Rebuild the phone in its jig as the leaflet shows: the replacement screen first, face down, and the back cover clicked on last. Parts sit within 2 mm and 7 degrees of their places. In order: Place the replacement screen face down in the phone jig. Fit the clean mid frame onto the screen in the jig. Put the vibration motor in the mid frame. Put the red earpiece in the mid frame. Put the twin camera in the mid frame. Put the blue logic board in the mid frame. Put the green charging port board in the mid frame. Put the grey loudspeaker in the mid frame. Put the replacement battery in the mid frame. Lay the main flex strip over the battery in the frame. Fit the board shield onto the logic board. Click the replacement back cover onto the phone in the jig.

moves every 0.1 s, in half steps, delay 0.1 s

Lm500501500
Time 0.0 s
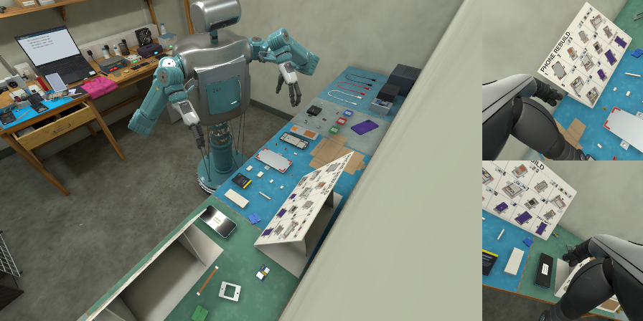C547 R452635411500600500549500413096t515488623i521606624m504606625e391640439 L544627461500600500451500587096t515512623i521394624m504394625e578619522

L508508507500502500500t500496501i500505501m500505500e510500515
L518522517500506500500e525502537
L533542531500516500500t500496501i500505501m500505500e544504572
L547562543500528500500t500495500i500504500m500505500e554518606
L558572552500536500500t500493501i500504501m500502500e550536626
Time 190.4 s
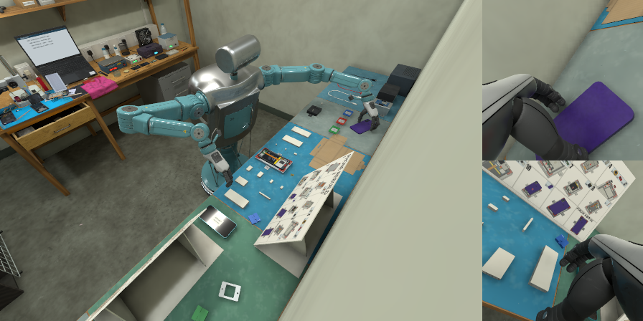C547 R475686400500600500562500422075t515502624i521591625m504592625e387628430 L678705510501600499453502588073t515496625i521407626m504409625e606653567

Lt500497500i500502500m500505500
Lt500496500i500505500
Lt500495500m500505500
Lt500495500i500504500m500505500
Li500505500m500505500
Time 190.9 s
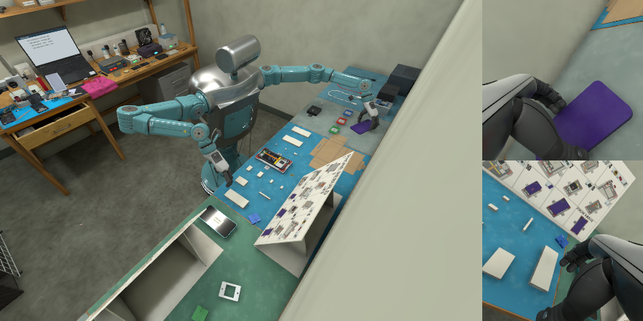C547 R475686400500600500562500422075t515502624i521591625m504592625e387628430 L678705510501600499453502588068t515496624i521412625m504413625e606653567

Lt500495500m500505500
Lt500495500i501505500m500499500
Lt500495500i501505500
Lt500501500i500505500
Lt500499500i500501500m500501500
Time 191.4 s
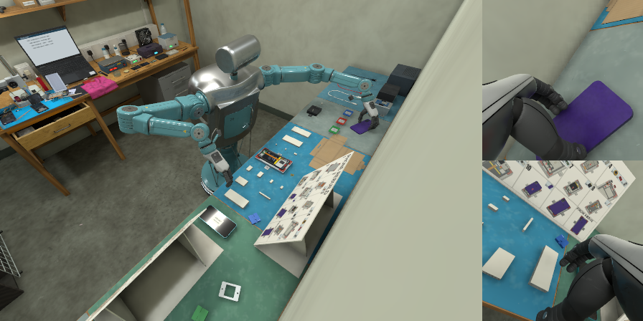C547 R475686401500600500562500422075t515502624i521591625m504592625e387628430 L678705510501600499453502588059t515491624i521418625m504415625e606653567

Lt500494500i500503500m500503500
Lt500492500i500503500m500504500
hold
hold
L502504501502500501500t500494499i500504499m500504499
hold
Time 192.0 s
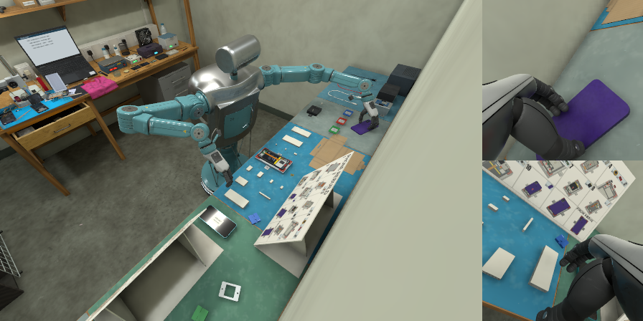C547 R475686401500600500562500422075t515502624i521591625m504592625e387628430 L678705510501600498453502588051t515486625i521422625m504418625e606653567

L500502500
L500498500t501495500i500503500m500502500
L500494500
L500492500t500496500i500503500m500503500
L499492502t500496500i500503500m500504500
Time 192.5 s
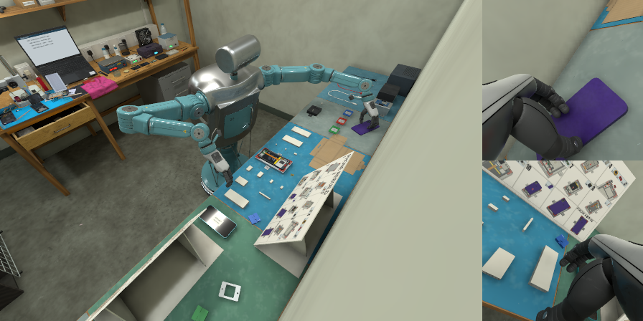C547 R475686400500600500562500422075t515502624i521591625m504592625e387628430 L678705510501600499453501588040t515480624i521427625m504422625e606653567

Lt500498501i500503501m500503501
L500498500t500497501i500503501m500504501
Lt500497500i500504500m500504500
Lt500495500i500506500m500505500
Lt500495500i500506500m500505500
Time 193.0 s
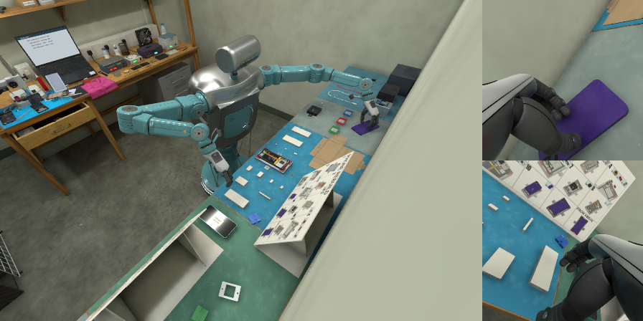C547 R475686400500600500562500422075t515502624i521591625m504592625e387628430 L678704510501600499453501588031t515476625i521432626m504428625e606652567

Lt500495500i500505500m500505500
Lt500495500i500506500m500505500
Lt500495500i500506500m500505500
Lt499495500i500506500m500505500
Lt499495500i500506500m500505500
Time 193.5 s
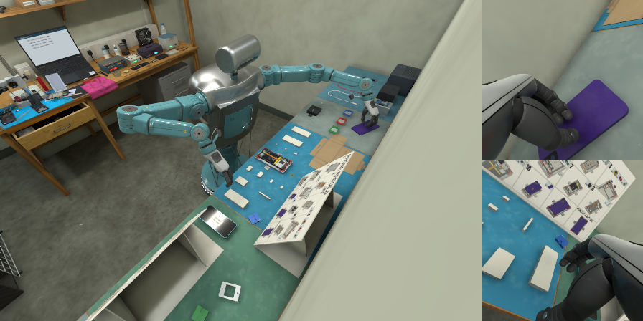C547 R475686400500600500562500422075t515502624i521591625m504592625e387628430 L678704510501600499453501588015t516468625i521441626m504436625e606652567

Lt500495500i500506500m500505500
Lt500495500i500506500m500505500
Lt500503500i500495500m500499500
L500500496500502500500t500510500i500484501m500492500
L501500494t500516500i500481500m500486500
